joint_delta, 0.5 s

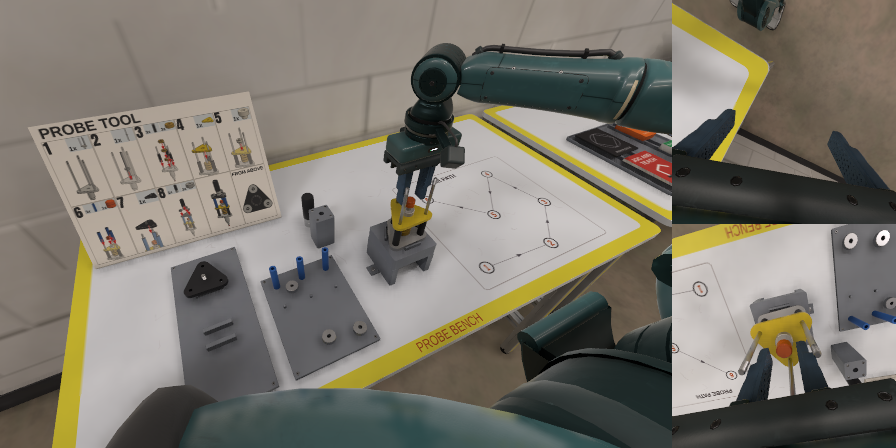R joints 100 69 -102 106 93 -86 38, 431 -345 995, 0 0 -100, 1 100 0, 30. L joints 91 96 -98 136 -95 85 -123, 278 361 967, 0 -1 -100, -29 96 -1, 110. Torso joints 430. Base. Head -26 46. Camera 102 -35 1360, 63 -30 -72, -43 -90 0

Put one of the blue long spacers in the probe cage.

R559473557488554400520500 L500500500499500500499500 B500500500
